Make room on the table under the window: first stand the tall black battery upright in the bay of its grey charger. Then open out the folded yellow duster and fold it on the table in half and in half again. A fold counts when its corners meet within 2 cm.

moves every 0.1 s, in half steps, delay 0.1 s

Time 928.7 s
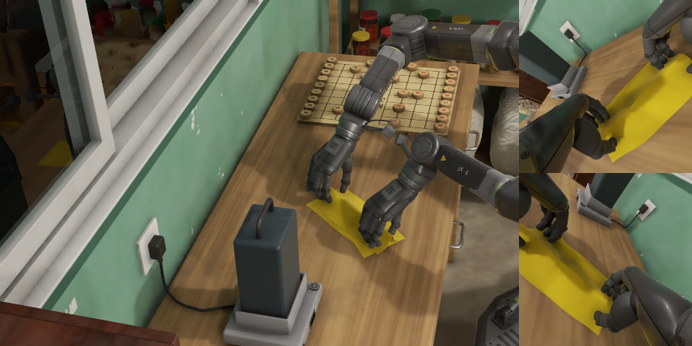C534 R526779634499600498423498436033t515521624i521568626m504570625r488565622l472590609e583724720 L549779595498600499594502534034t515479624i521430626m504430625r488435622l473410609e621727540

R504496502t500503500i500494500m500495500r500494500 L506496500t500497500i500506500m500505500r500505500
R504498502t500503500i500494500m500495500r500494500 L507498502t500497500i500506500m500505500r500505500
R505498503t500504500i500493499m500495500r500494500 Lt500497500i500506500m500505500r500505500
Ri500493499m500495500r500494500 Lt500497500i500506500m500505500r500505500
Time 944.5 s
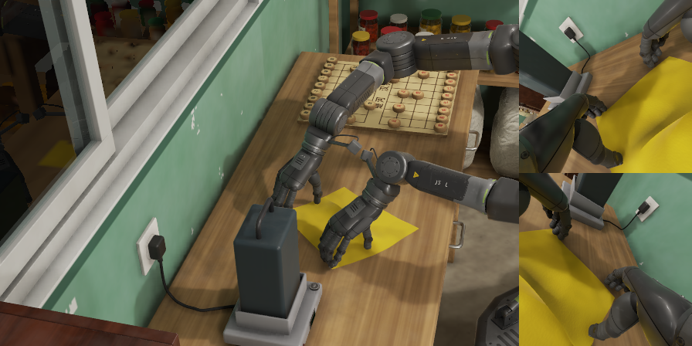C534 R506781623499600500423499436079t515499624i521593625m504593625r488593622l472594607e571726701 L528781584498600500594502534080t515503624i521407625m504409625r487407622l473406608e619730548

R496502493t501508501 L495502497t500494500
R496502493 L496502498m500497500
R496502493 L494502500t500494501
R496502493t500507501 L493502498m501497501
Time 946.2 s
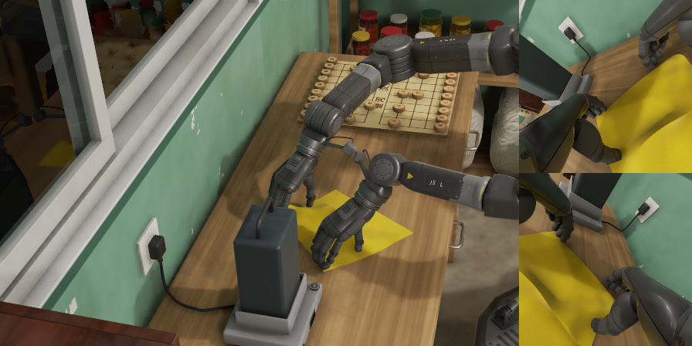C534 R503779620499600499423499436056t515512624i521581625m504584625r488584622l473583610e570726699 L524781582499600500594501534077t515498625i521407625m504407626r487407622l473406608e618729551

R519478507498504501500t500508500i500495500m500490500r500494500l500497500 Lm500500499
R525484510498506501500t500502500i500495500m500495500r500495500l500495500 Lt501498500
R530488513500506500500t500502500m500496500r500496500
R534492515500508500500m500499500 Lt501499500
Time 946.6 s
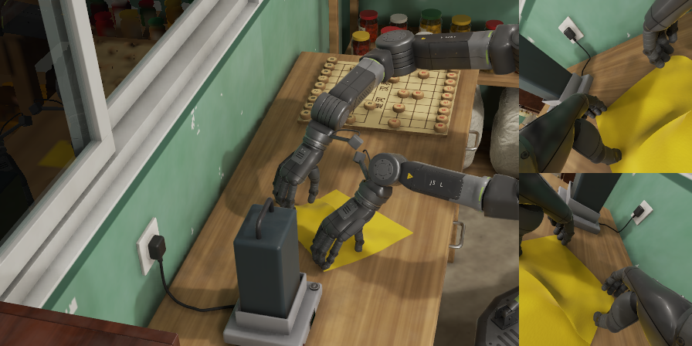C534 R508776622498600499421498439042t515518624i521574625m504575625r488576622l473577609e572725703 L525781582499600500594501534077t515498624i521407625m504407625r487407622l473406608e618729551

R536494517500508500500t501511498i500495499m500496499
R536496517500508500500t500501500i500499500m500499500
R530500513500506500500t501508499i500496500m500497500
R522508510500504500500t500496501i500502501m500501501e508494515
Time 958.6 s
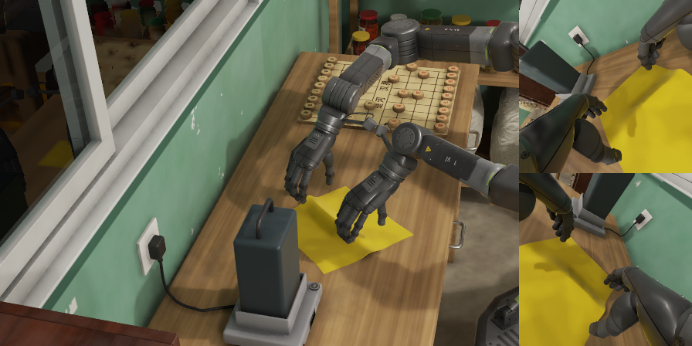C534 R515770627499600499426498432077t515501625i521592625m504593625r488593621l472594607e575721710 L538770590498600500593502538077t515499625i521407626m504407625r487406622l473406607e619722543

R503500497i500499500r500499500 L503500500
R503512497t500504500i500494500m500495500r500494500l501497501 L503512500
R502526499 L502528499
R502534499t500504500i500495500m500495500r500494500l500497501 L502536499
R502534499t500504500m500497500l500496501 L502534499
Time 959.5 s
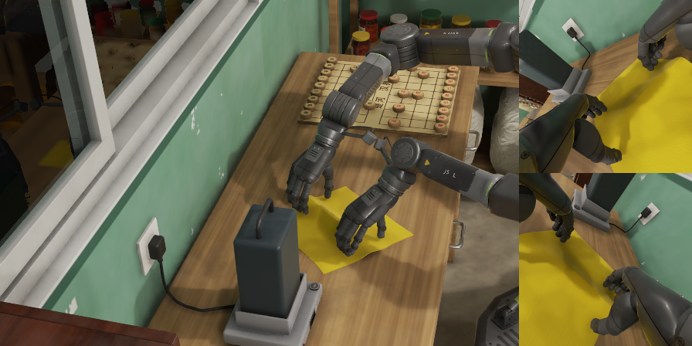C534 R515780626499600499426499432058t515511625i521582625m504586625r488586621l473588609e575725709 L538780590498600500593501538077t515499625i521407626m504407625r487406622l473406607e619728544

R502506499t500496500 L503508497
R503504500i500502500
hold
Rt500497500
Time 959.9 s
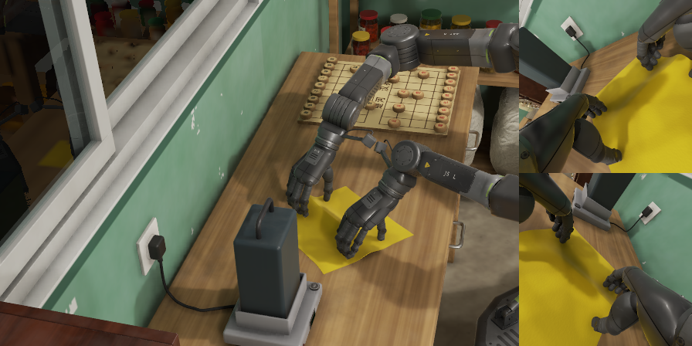C534 R514781626499600499426499432061t515510624i521586625m504586625r488586621l473588609e575725709 L538781590498600500593502538077t515499625i521407626m504407625r487406622l473406607e619727544

hold
Rt500491500i500505500m500505500r500505500l500505499 Lt500506500i500494500m500493500r500495500l500495498
Rt501484499i500510500m500511500r500511500l500509497 Lt501508500m501492500
Rt501479498i500512500m500512500r500512500l500510496 Lt501508499m501492500
Rt501482498m500509500 Lt500506499m500497500
Rt500487498m500508500 Lt500504499m500501500
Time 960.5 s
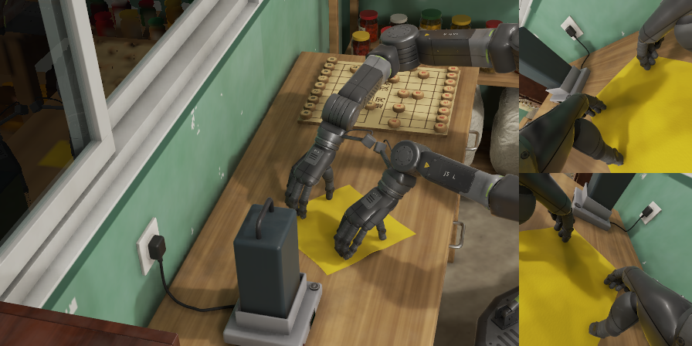C534 R514781626499600499426498432086t515495624i521597625m504593625r488597621l472597606e575725709 L537781590498600500593501538090t515506625i521401626m505399625r487402622l472401605e619727544

Rm500508500 Lt500497501i500502501r500504500l500503502
Rt500504501 L503502500t500488502i500506501m500503500
Rt500508502m500505500 Lt500481502i500509501m500504500
Ri500499500m500502500r500499500l500502499 L502502499498498501500t501479502i500509501m500505500
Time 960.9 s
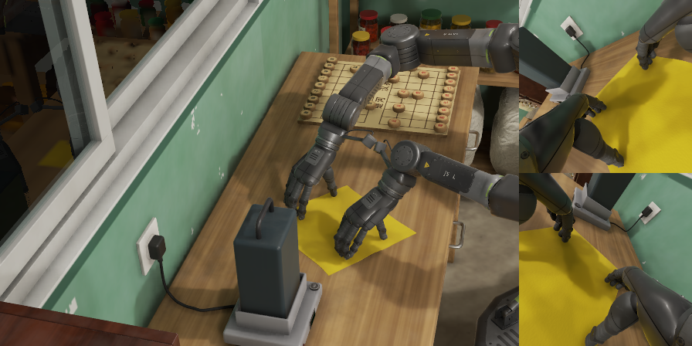C534 R514781626498600499426498432096t515487623i521599625m504600625r488599621l472599605e575725709 L538781590499600500593501538086t515504625i521405627m504402625r487405622l473405607e619727544

Rt500511503i500496501m500497500r500495500l500497501 Lt501484501i500505500r500501500l499500500
Rt500515503i500493501m500494500l500495502 Lt500511498i500492499m500497500r500496500l499495498
Rt500516503i500493501m500494500 Lt501517497i500490498
Lt500519497
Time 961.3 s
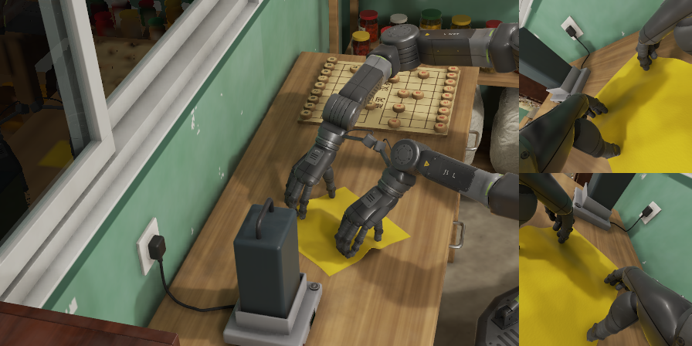C534 R515781626499600499426499432085t515496625i521593626m504598625r488594621l472596606e575725709 L537780590498600500592502538076t515496626i521407627m504403626r487404622l472404607e619727545

Rt500508501m500498500r500498500l500498501 L504504499t501513497
Rt501504500i500501499
Rt501501500i500502499r500498500l500498501
Rt501500499r500498500 Lt500501499
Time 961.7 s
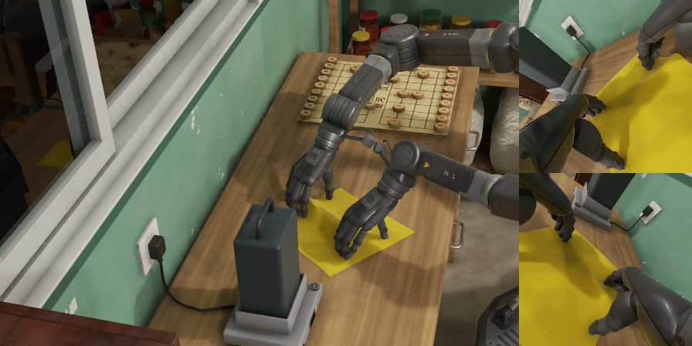C534 R515781626499600499426499432078t514500626i521591626m504595625r488592621l472594607e575725709 L537781590498600500592502538094t515511623i521402625m504401625r487402622l472401605e619727545

Rr500498500l500498501 Lt500499500m499500500
Rt501500500 Lt500497500
Rm500499500r500498500l500498501 Lt500496501
R503498500r500498500 L503496497t500496501m500501500
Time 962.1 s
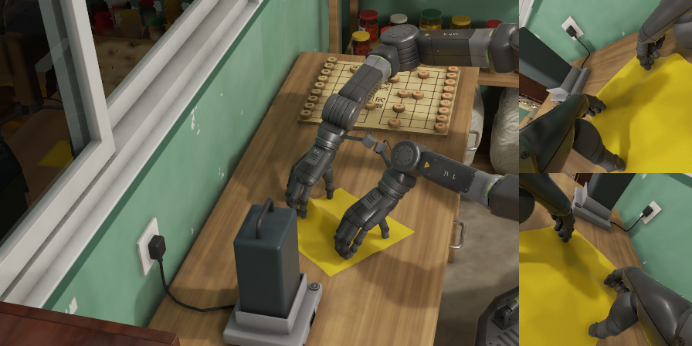C534 R514781626499600499426499432080t515499625i521593626m504595625r488590621l472592608e575725709 L537781590498600500592502538094t515510623i521402625m504401625r487402622l472401605e619727545

R503492500 L503490497t500495501
R503484500 L503482497
R503476500t500496499i500506500m500504500r500510500l500508496 L503476500t500497501
R503474500 L503476500
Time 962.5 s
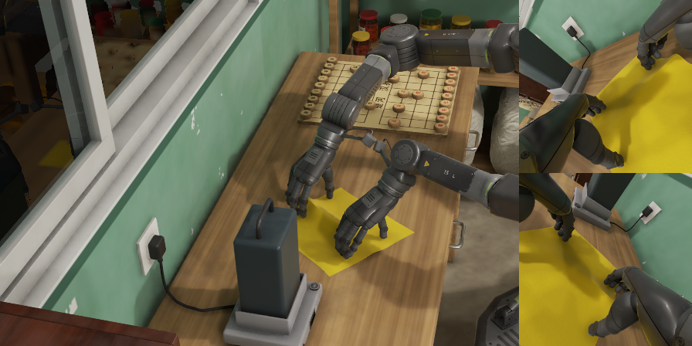C534 R514779626499600499426499432079t515499625i521593626m504594625r488589621l472591609e575724709 L537779590498600499592502538089t515505624i521402625m504402625r487402622l472401605e619726544

R504482499 L503482500
R503490500 L504488499
hold
R502496499 L502496499
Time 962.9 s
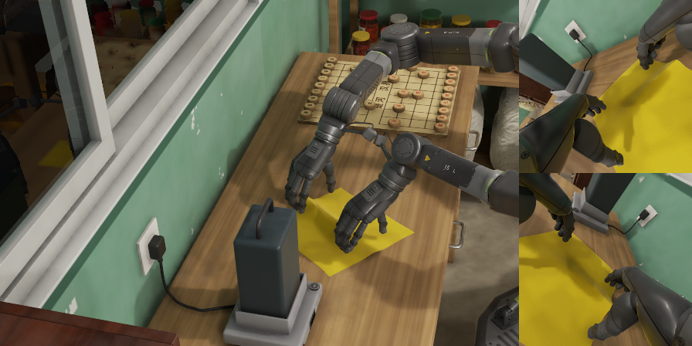C534 R514776627499600499426498432088t515495624i521599625m504598625r488598621l473595607e575724710 L538776590498600500592502538088t515504624i521402625m504402625r487402622l472401605e619725544

hold
hold
R500498494498496501500t500504500i500498500m500497500r500497500l499496502 L504500499500498500500t500497500i500504500m500503500r500501500l501502501
R498500491498492501500t500510500i500492500m500491500r500491500l500491502 L506504498500494500500t500495500i500506500m500505500r500504500l501504502
R496502490498492501500t500513500i500489500m500488500r500487500l500489502 L507506499500494500500i500506500m500505500
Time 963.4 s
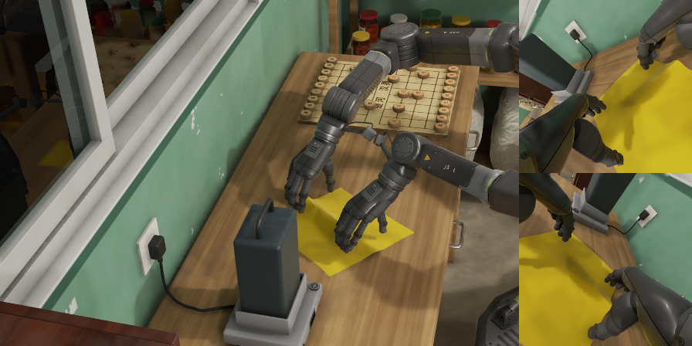C534 R514776626499600498428498431085t515497624i521597626m504597625r488597621l473593608e575724709 L538776590498600500592502539084t515503624i521404625m504403625r487402622l472402606e619725544

R498504491498494501500t500513500i500489500m500488500r500488500l500495500e496496495 L504504499500496500500t500497500i500502500m500501500r500505500l500504502
R500504494498496501500t500505500i500489500m500494500r500495500 L504504499500496500500t500487501i500507501m500504500l500502501
R500504497t500505500i500496500m500495500r500495500l499499499 L504506499t500497500i500502500m500501500
R502504499500498500500t500503500i500496500m500496500 L504506499t499501500i500499500m500502500
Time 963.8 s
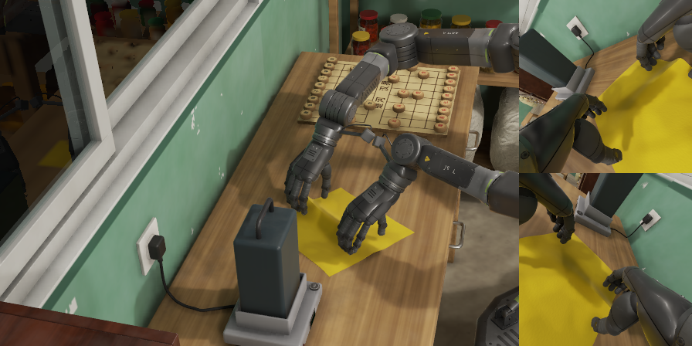C534 R513777624498600497430497428059t515510624i521583626m504584625r488584621l473585609e574724708 L538778590498600499590502543070t516494625i521411626m504408625r487407622l472406608e619726544

R502506499t500508500i500498500m500498500 L502506499
R502506499t500501500m500498500 L502504499i500498500
R502506499t500507500i500496500m500498500 L503504500
R504504499t500498500i500499500m500499500 L503504500
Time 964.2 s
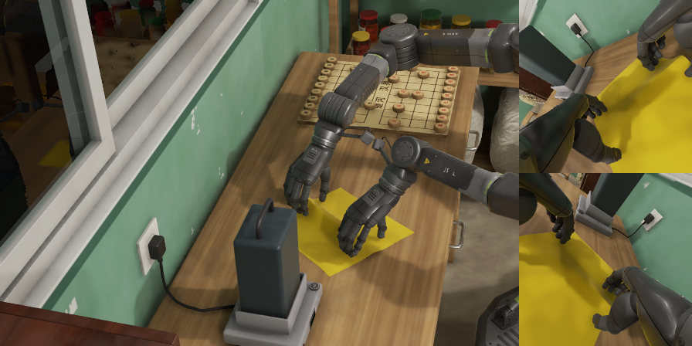C534 R513779624498600497431497428051t515515624i521581626m504581625r488581621l472582609e574724708 L538779590498600499590502543075t515498625i521408625m504408625r487408622l472406608e619727545

R504504499 L503506500
R503506500 L502506499
R502506499i500501500 L503504497
L503502497
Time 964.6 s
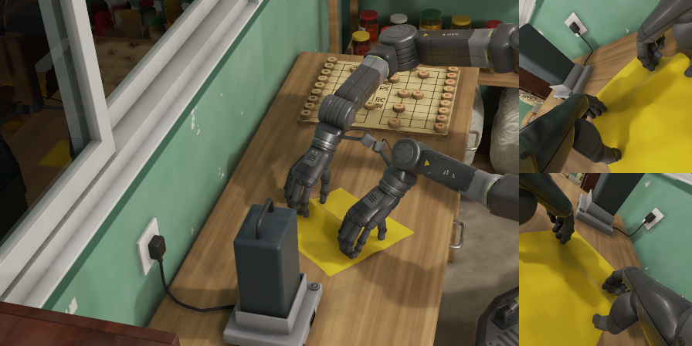C534 R513780624498600497431497428050t515514624i521579626m504580625r488581621l472582609e574725708 L538781590498600499590502543075t515498625i521408625m504408625r487408622l472406608e619728545

R503504500
L502502499t500500499
Rt500499500
hold
Rt500493500i500505500m500506500r500505500l501505500 Lt500503500i500497500m500497500r500497500l500498499
Rt501485500i500511500m500511500r500510500l501508500 Lt500503500m500496500
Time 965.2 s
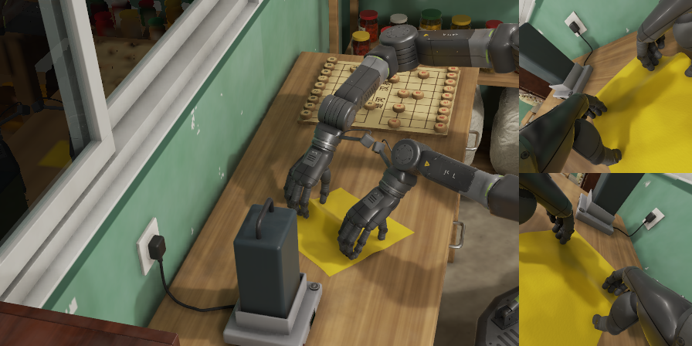C534 R513781624498600498431497428051t515514624i521580626m504580625r488581621l472583609e574725708 L538781590498600499590502543075t515498624i521408625m504409625r487408622l472406608e619728545

Rt501479500i500514500m500514500r500514500l501511498 Lt500504500i500498500m500495500
Rt501479499 Lt500503500
Rt501485498l500505498
Lt500503501
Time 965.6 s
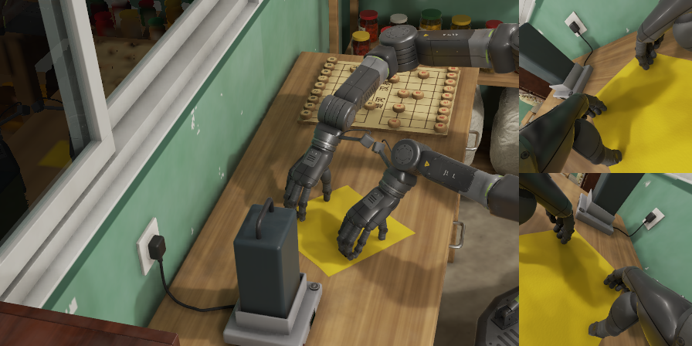C534 R513781624498600498431497428085t516494624i521594626m504594625r488595621l473593608e574725707 L538781590498600500590502543080t515500624i521406626m504405625r487405622l473407608e619728545

Rt499496499
Rt499499500 Lt500503500
Rt499502500 Lm500501500
Rt498503500 Lm500502500
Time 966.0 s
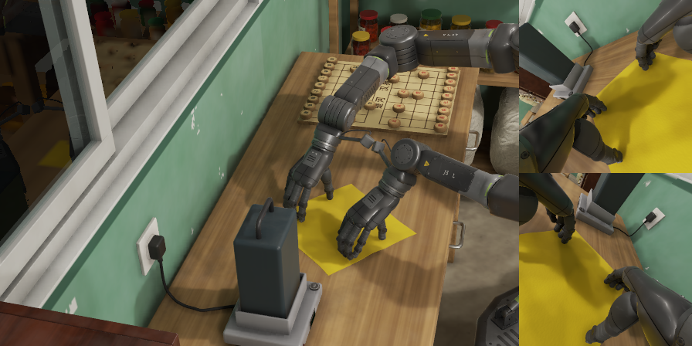C534 R513781624498600498431497428090t516490623i521595626m504595625r488596621l473596606e574725708 L538781590499600500590501543082t515501625i521406626m504404625r487405622l473407608e619728545

Rt498505501
Rt498506501 L503500500
R503490500t498507501 L503492500
R503480500t499509502i500499500m500499500r500496500l500497501 L503482500
R507476505500504503500t500504501i500501500m500501500r499500500l500501500 L503476500498506501500t500500499
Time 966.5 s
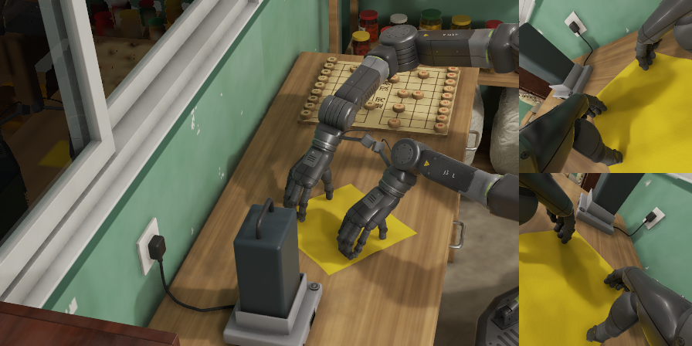C534 R513780624498600498431497428084t515496624i521595626m504595625r488596621l473596607e574724708 L538780590499600500590501543082t515503625i521406626m504405625r487405622l473406608e619727545

R514478509501508502500r500501500 L504476502500510500500t500498500
R516484512500510500500m500501500r500502500 L505482503501510502500
R515488511500510500500 L505488503501508502500
R509494508502506499500 L504494502500506500500
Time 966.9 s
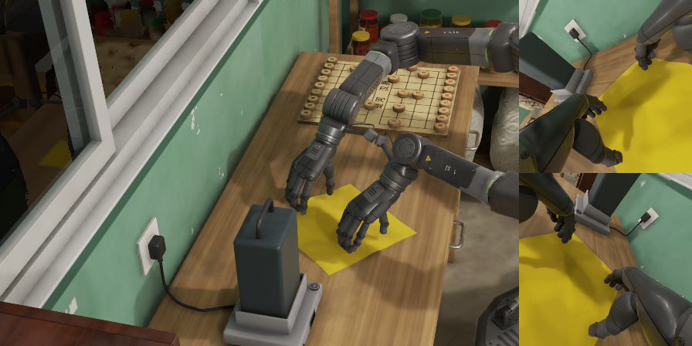C534 R515777626498600498427497432082t515498625i521596626m504596625r488596621l472597606e576723711 L539776591498600500593502537081t515501624i521406626m504405625r487405622l473406608e619726543

hold
R503496500500500500500
hold
R503498500
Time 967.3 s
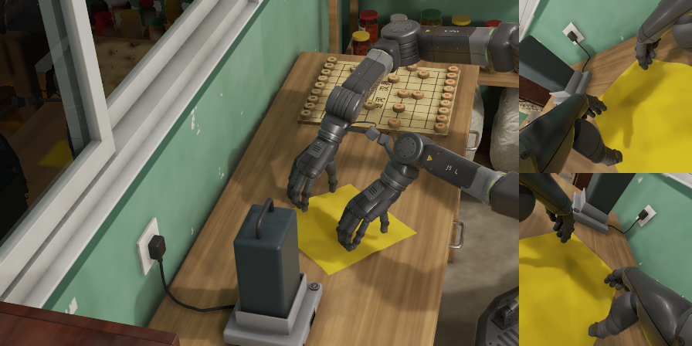C534 R516776627498600498426498433083t515498625i521596626m504596625r488596621l472597606e576723711 L539776591498600500593502535081t515501624i521406626m504405625r487405622l473406607e619726543

R502502499i500501500r500498500l500498501 L502500499t500498500i500501500m500501500r500502500l500499500
R502506499t500508501i500496500m500497500 L502506499t500492500i500503500m500502500e498498504
R503510500t500501500i500499500m500498500r500498500l500501500 L503510500t500498500i500501500m500501500
R501510502t500504500i500498500l500499500 L503512500t500501500m500501500
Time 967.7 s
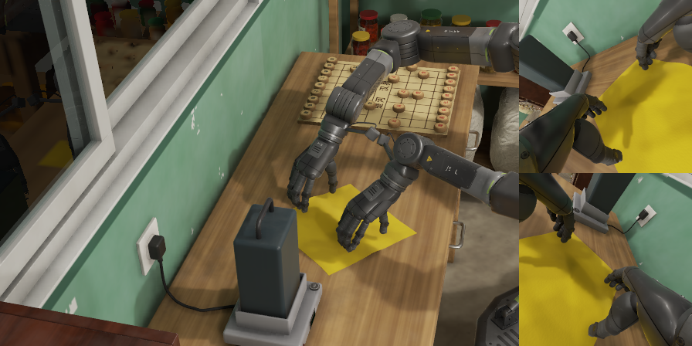C534 R516777627498600498426497433078t515501625i521594626m504594625r488594621l472595607e576723711 L539777591498600500593502535075t515497625i521408625m504407625r487406622l473406607e619726543

R501510502t500515500i499493501m500495500 L503512500
R503510500t500500499i500499500m500499500 L502510499
R503510500t500508500i500494500m500496500 L502510499
R502508499t500491499i500503499m500502500l499503499 L503510500
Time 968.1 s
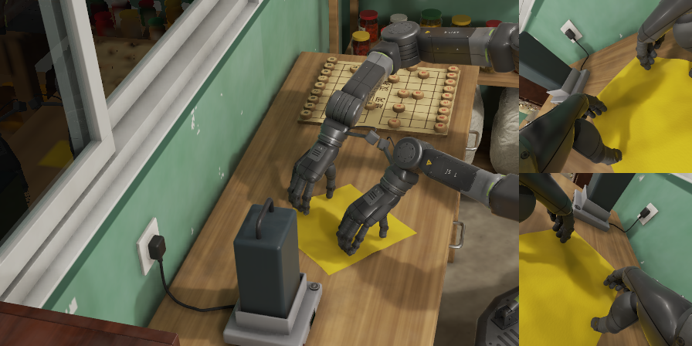C534 R516780627498600498426498433068t515508625i521591626m504591625r488594621l473591608e576724711 L539780591498600500593502536077t515499625i521407626m504407625r487407622l473406607e619727543

R502506499 L503506500
Rt500492499
L502502499
Rt500494500
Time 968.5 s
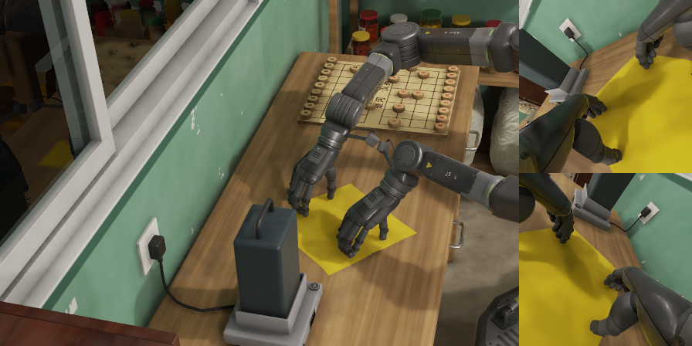C534 R516781627498600498426497433074t515504624i521592625m504593625r488594621l472594607e576724711 L539781591498600500593502535077t515499625i521407626m504407625r487407622l473406607e620728543

hold
Rt500496500
hold
Rt500500499i500497500m500497500r500497500l500497501 Lt500497500i500502500m500503501r500502500
R507502502t500504500i500495500m500495500r500495500l500495502 L506502500t500495500i500504500m500505500r500504500l500502501
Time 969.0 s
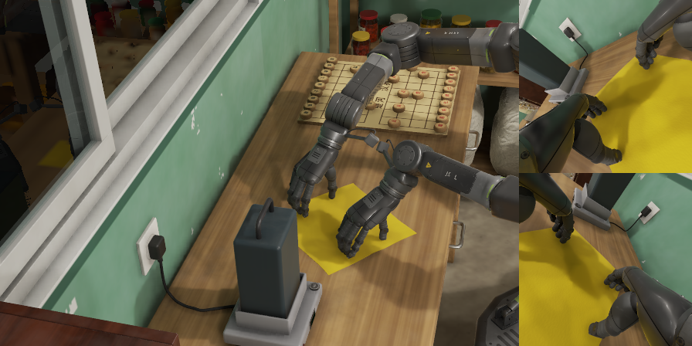C534 R516781627498600498426498433077t515500624i521592625m504592625r488593621l472593608e576725710 L539781591499600500593501536077t515499624i521407626m504408625r487407622l473406607e619728544

R510502505t500505500i500495500m500495500r500495500l500495501 L510502502i500504500
R510502505t500506500i500495500m500495500r500495500l500496500 L511502501t500495500i500504500m500505500r500504500l500503501
R508502506t500506500i500495500m500495500r500495500l500496500 L511502501t500495500i500505500m500505500r500504500l500504501
R508502506t500506500i500495500m500495500r500495500l500495500 L510502502t500495500m500505500r500504500l500504501
